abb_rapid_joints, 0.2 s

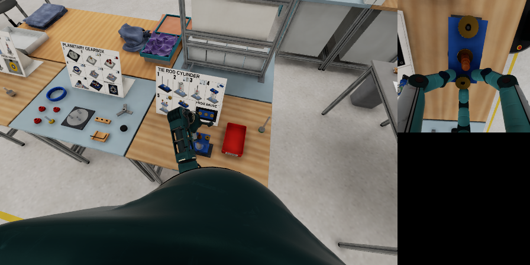R joints -26 18 86 -31 -79 -128, 503 141 958, 0 0 -100, -89 46 1, 31, tips 0 -24 152, 21 12 152, -20 12 152. Torso joints 842. Base. Camera 94 14 1720, 48 11 -87, 21 -98 0
MoveAbsJ [-25.5,17.8,85.5,-31.3,-78.6,-127.6], vmax, fine, tool0;
g_MoveTo 31.1;
Set_thumb [0.0,-24.3,152.5];
Set_index [20.6,11.9,152.3];
Set_middle [-20.3,11.7,151.9];
Set_torso [842.4];
Set_base [0.0,0.0,0.0];

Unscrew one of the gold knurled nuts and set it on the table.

MoveAbsJ [-27.3,23.6,76.5,-39.3,-93.1,-102.0], vmax, fine, tool0;
g_MoveTo 30.9;
Set_thumb [0.0,-24.5,152.8];
Set_index [20.3,12.1,152.4];
Set_middle [-19.8,11.9,151.9];
